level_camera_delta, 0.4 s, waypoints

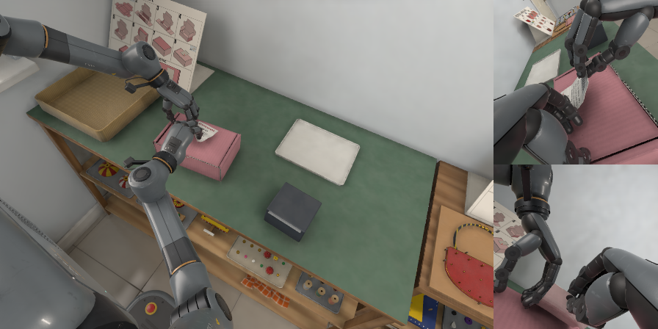R -122 642 572, 31 62 72, 32 -78 53, 0, tips 17 43 121, 24 54 124, 6 53 123, -12 45 119. L -168 683 652, -2 100 -8, -97 0 23, 30, tips 17 -23 123, 26 -71 124, 6 -69 123, -15 -70 121. Base. Camera 773, 6 81 58, 100 -7 0

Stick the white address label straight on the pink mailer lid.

R508477513t505522490i499482491m500486491r500499499 L498505500500500501502t500500500i500500500m500495503r500500500 B500500500
